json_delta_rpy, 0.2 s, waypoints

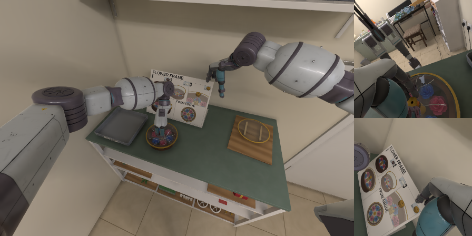R 694 -297 313, 0 0 -100, 98 19 0, 83, tips 21 -14 152, 22 125 154, 8 54 93. L 636 0 67, 1 1 -100, 98 -18 1, 17, tips 22 -40 152, 33 -77 154, 9 -78 155. Base. Head -9 48. Camera 127 -14 732, 67 -11 -74, -16 -99 0

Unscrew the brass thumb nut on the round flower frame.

{"right": {"position": {"x": 0.3, "y": 1.1, "z": 0.1}, "thumb": {"thumb_x": -0.2, "thumb_y": 0.3, "thumb_z": 0.1}, "index": {"index_x": -0.2, "index_y": 4.1, "index_z": -1.6}, "middle": {"middle_x": -0.4, "middle_y": -0.4, "middle_z": 0.1}}, "left": {"position": {"x": -1.4, "y": 2.0, "z": -1.1}, "rotation": {"roll": -0.5, "pitch": 0.0, "yaw": 27.8}, "grip": 0.02, "thumb": {"thumb_x": 1.2, "thumb_y": -13.8, "thumb_z": -3.5}, "index": {"index_x": -1.0, "index_y": 5.3, "index_z": -1.4}, "middle": {"middle_x": -0.7, "middle_y": 8.9, "middle_z": -3.0}}}
